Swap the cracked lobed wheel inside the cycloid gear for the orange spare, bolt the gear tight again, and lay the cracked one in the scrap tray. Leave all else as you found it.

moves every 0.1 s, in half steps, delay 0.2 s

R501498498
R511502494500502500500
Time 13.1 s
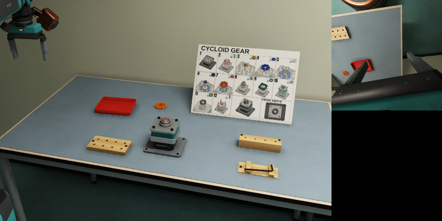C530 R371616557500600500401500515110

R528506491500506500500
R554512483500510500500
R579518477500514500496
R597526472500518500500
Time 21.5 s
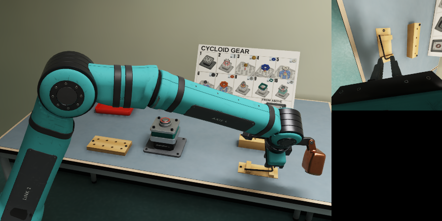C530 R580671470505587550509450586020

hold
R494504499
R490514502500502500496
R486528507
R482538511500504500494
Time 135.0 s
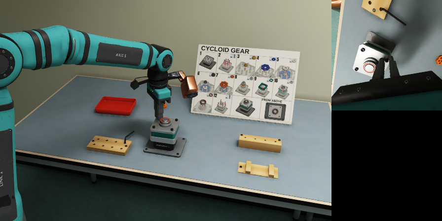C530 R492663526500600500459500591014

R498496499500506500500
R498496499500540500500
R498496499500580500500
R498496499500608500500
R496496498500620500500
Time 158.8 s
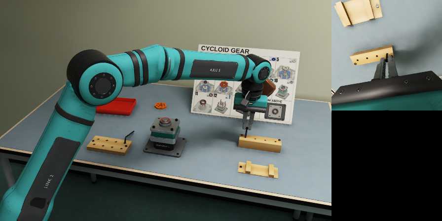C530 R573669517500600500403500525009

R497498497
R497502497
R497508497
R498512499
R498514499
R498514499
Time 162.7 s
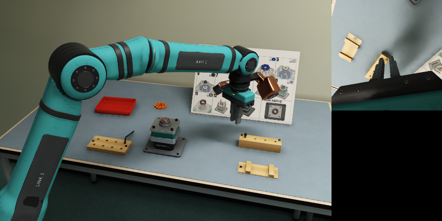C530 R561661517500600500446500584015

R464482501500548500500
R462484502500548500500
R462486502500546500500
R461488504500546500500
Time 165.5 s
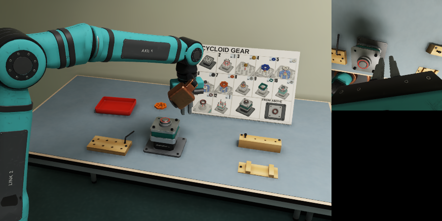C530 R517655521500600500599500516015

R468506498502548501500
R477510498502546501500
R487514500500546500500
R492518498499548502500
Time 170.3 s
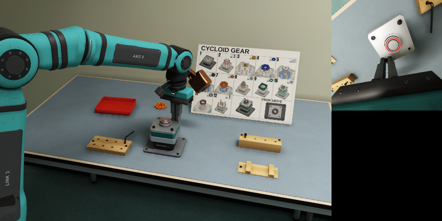C530 R508662521500600499409500542008

R499498502502370501500
R497498503502370501500
R497498501502370501500
R497498501502370501500
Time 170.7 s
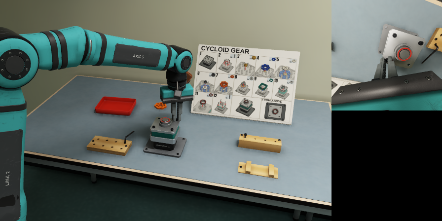C530 R509662521500600499406500467008

R497498501501370503500
R497498501501370503500
R496498500501370503500
R496500500501370503500
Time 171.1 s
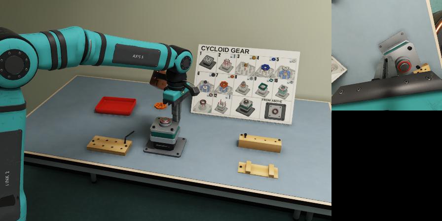C530 R509662521501600500455500411008

R496500500500370500500
R496500500500392500500
R496500500500434500500
hold
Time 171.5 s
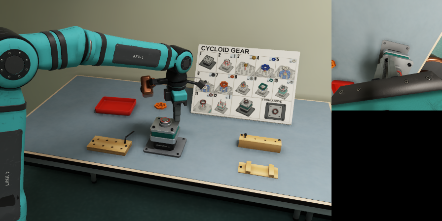C530 R509662522500600500529500404008

R496500498499492502500
hold
hold
hold
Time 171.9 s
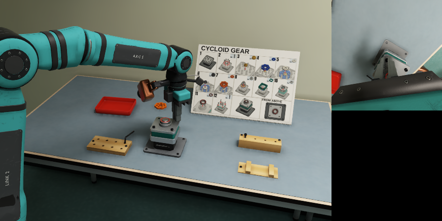C530 R509662522500600500548500412008

R496500498500502500514
R496500498500502500506
hold
hold
R498496499500508500500
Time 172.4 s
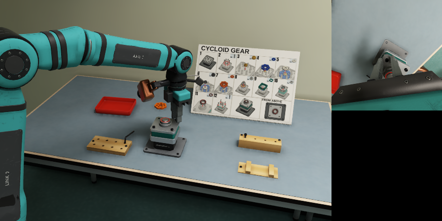C530 R509663522500600500548500412019

R498496499500542500500
R498496499500584500500
R496498498500614500500
R497498497500626500500
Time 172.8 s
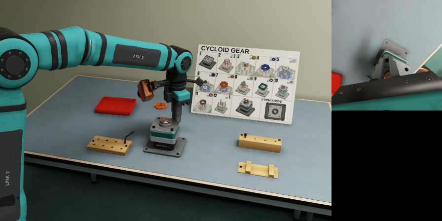C530 R509663522500600500542500409014

R497498497500628500500
R499496497501630498500
R498496499501630498500
R498496499501630498500
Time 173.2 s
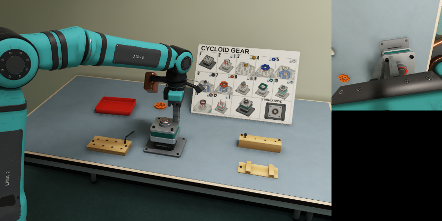C530 R508663521500600499474499403014

R498496499503630499500
R498496499503630499500
R498496499500630500500
R498498499500630500500
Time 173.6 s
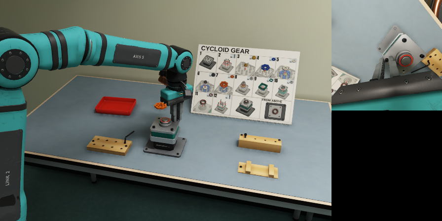C530 R508663522500600500414500448014

R498498499500630500500
R496496498501630498500
R496496498501630498500
R496496498498630499500
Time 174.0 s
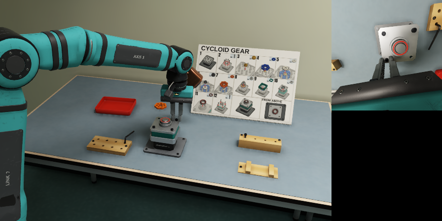C530 R509663522499600500403499523014

R498498499498630499500
R498498499500630500500
R498498499500630500500
R498498499500630500500
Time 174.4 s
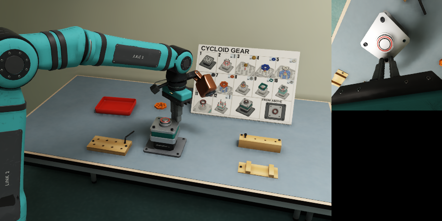C530 R508663522500600500446500584014

R498498499498630499500
R498498499498630499500
R496498498500630500500
R498498499500630500500
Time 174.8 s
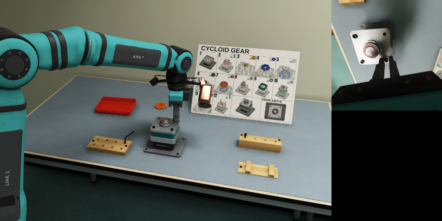C530 R508663522500600500519500598014

R498496499500630500500
R498496499500630500500
R498496499500630500500
R498496499500630500500
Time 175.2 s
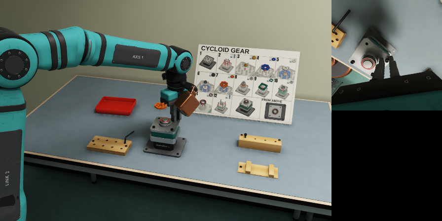C530 R509663522500600500582500557014

R498496499499630502500
R499496497499624502500
R499496497500588500500
hold
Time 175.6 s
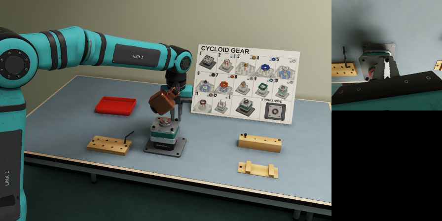C530 R509663522500600500599500484014

R498496499502516501500
hold
hold
R498496499500498500486
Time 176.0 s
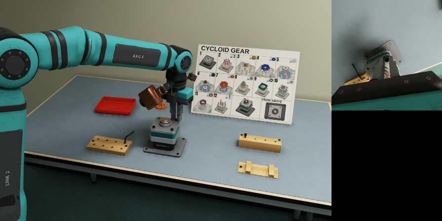C530 R509662522500600500585500448014

hold
hold
hold
R496496498501494498500
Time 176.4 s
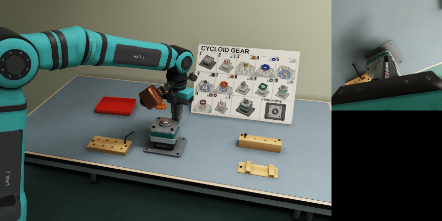C530 R509662522500600500586500448009

R496496498501458498500
R496496498500416500500
R496496498500386500500
R499496497500374500500
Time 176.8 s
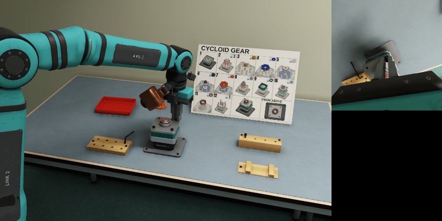C530 R509662522500600500591500459009

R499496497500370500500
R499496497500370500500
R499496497500370500500
R499496497501370498500
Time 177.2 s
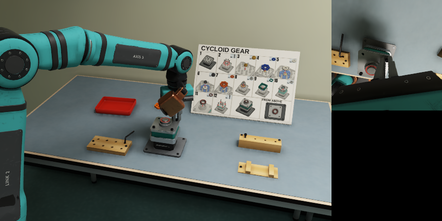C530 R509662522499600500595500531009

R499498497501370498500
R498498499501370498500
R498498499501370498500
R498496499501370498500
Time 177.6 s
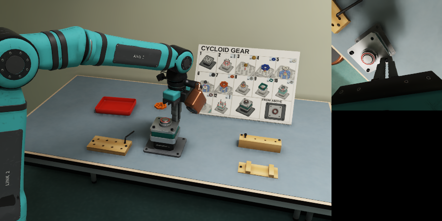C530 R508662522499600500547501588009

R498498499501370498500
R498498499503370499500
R498498499503370499500
R500498500503370499500
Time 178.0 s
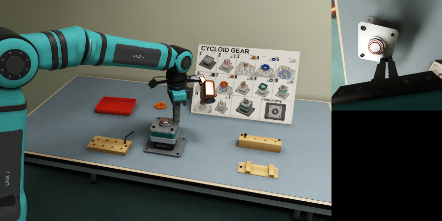C530 R508662522500600499473501596009

R500498500502370501500
R500498500502370501500
R497498501502370501500
R497498501502370501500
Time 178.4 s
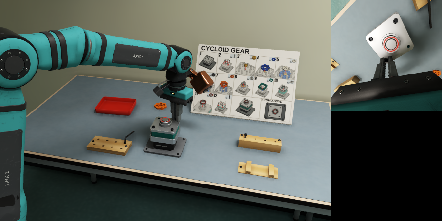C530 R508662521500600499414500550009

R497498501502370501500
R497498501502370501500
R497498501502370501500
R497498501502370501500
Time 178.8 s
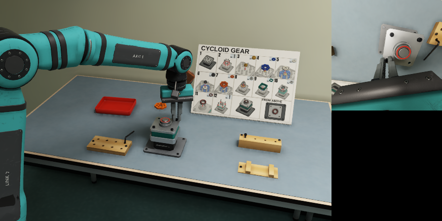C530 R508662521500600499403500476009

R497498501501370503500
R497498501499370502500
R497498501499370502500
R497498501500370500500
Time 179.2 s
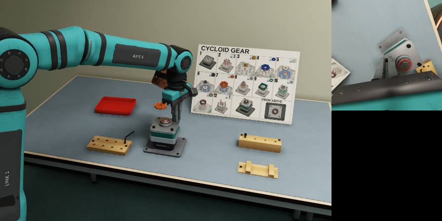C530 R509662521500600500447500415009

R497498501499370502500
R496500500499376502500
R496500498499412502500
hold
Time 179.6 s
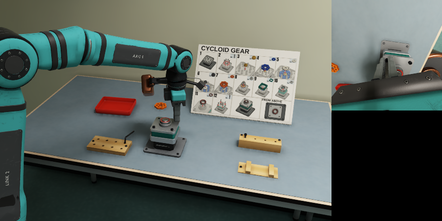C530 R509662522500600500521500402009

hold
hold
hold
hold
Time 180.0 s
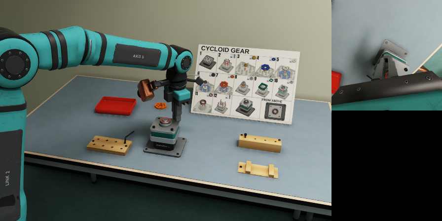C530 R509662522500600500548500412009

R496500498500500500515
R496500498500500500505
hold
R498496499
R498496499
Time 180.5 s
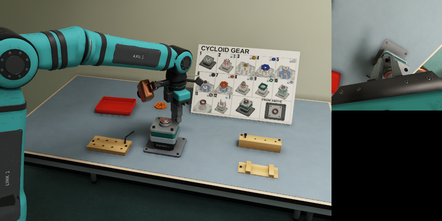C530 R509663522500600500548500412014

hold
R498498499502524501500
R498496499502564501500
R499496497500602500500
R499496497500622500500
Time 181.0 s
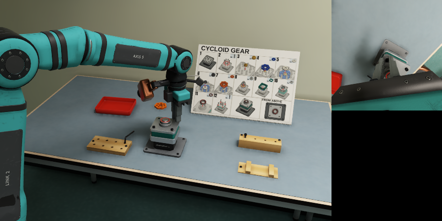C530 R509663522500600500542500409014

R496498498500628500500
R496496498501630498500
R496496498501630498500
R498496499501630498500
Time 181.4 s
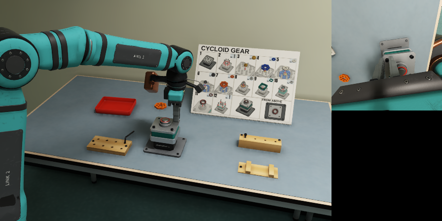C530 R509662522499600500474500403014

R498498499500630500500
R498498499500630500500
R496498498500630500500
R496496498501630498500
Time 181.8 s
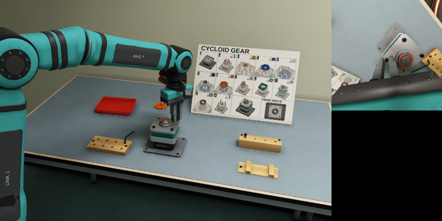C530 R508662522500600500414499449014

R496496498501630498500
R498496499501630498500
R498498499501630498500
R498498499500630500500
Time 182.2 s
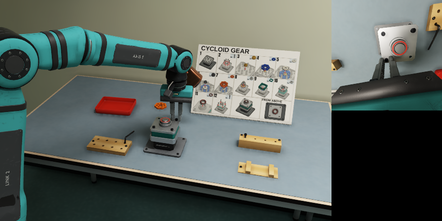C530 R508662522500600500403500523014

R498498499500630500500
R498498499500630500500
R498498499498630499500
R498498499498630499500
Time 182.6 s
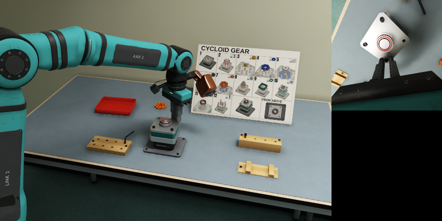C530 R508662522500600500446499584014

R498498499498630499500
R499496497500630500500
R499496497500630500500
R499496497500630500500
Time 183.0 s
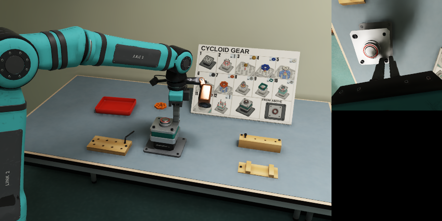C530 R508663522500600500519500598014

R498498499500630500500
R498498499500630500500
R498496499500630500500
R498496499499630502500
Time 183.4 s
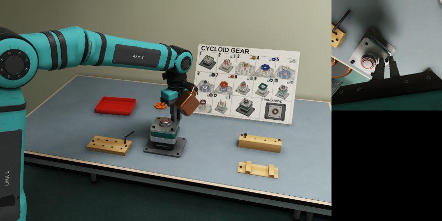C530 R509663522500600500582500557014

R498496499499630502500
R498498499500630500500
R498496499500608500500
R498494499500566500500
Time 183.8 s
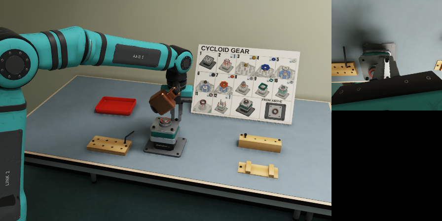C530 R509662522500600500599500484014

hold
hold
hold
hold
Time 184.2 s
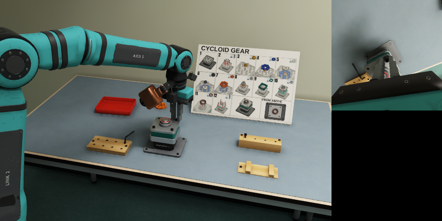C530 R509662522500600499586500448014

R497496497500500500486
hold
R496496498
hold
R496498498500478500500
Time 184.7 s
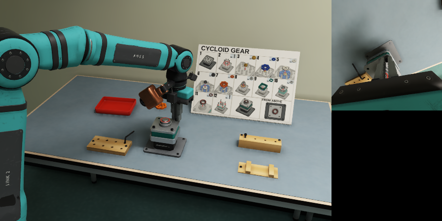C530 R509662522500600499585500448008

R496496498500436500500
R496496498500398500500
R496498498500378500500
R499498497500372500500
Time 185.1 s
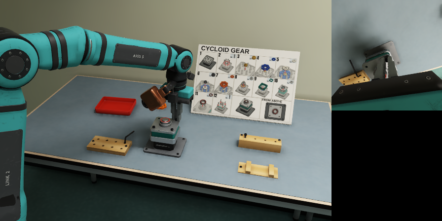C530 R509662522500600500594500466008

R498498499500370500500
R498498499500370500500
R498498499501370498500
R498498499501370498500
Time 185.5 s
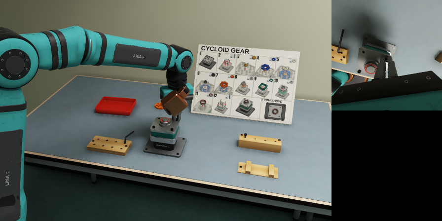C530 R509662522499600500592501539008

R498498499501370498500
R500498500501370498500
R500498500503370499500
R500498500502370501500
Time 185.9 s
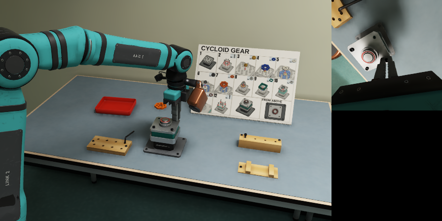C530 R508662522500600499539501592008

R500498500503370499500
R500498500503370499500
R500498500503370499500
R499498502503370499500
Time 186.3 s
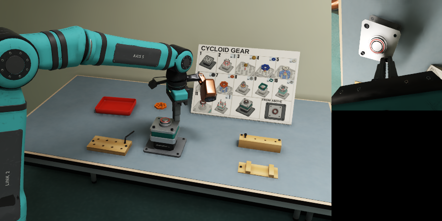C530 R508662522499600499464501593008

R499498502503370499500
R499498502503370499500
R499498502502370501500
R499498502502370501500
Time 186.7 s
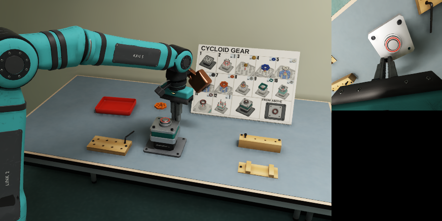C530 R508662521500600499409500542008

R497498503502368501500
R497498503502368501500
R497498503502370501500
R497498501501370503500
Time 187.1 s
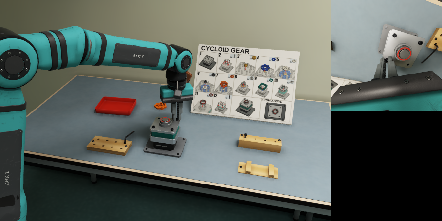C530 R509662521501600499406500467008

R497498501501370503500
R497498501501370503500
R496498500501370503500
R496498500499370502500
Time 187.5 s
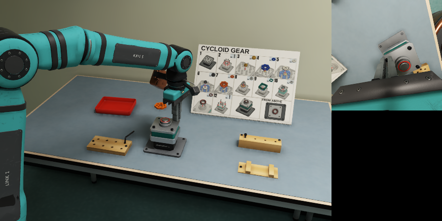C530 R509662521500600500455500411008

R496500500500370500500
R496500500500392500500
R496500500499434502500
R496500500499472502500
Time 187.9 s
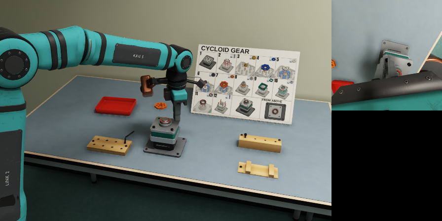C530 R509662522501600500530500404008

hold
hold
hold
R496498498
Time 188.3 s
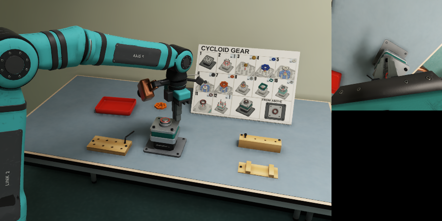C530 R509662522500600500548500412008

R496494498
hold
R496492498
hold
hold
R496494498
R496498498
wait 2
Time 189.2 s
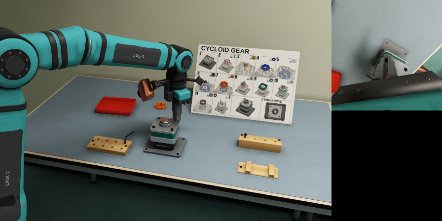C530 R509662522500600500548500412008

R496498498500500500515
R496498498500500500506
hold
hold
hold
